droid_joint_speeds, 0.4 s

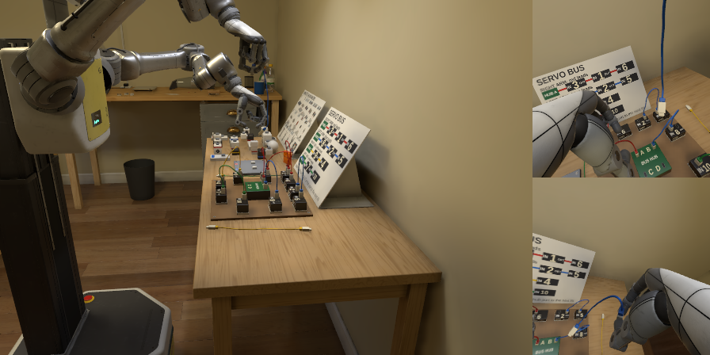R joints 125 44 -91 113 94 -94 124, 586 -29 1192, 0 0 -100, 83 -56 0, 0, tips 18 40 122, 19 63 124, 7 48 68, -11 46 60. L joints 79 63 -78 131 52 -64 102, 592 85 1000, -6 -34 -94, -100 1 6, 16, tips 16 -28 122, 17 -74 124, 7 -47 80, -11 -43 71. Torso joints 679. Base. Camera 488 -1171 1285, 12 93 -35, 99 -12 1

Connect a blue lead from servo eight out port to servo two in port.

[-0.20, 0.25, 0.13, 0.21, -0.32, 0.28, -0.60, 1.00, 0.000, 0.000, 0.000, 0.000, 0.000, 0.000, 0.000, 0.000, 0.000, 0.000, 0.000, 0.000, -0.36, 0.20, 0.15, -0.18, 0.24, 0.88, -0.31, 0.84, 0.000, 0.000, 0.000, 0.000, 0.000, 0.000, 0.000, 0.000, 0.000, 0.000, 0.000, 0.000, 0.002, 0.000, 0.000, 0.000]
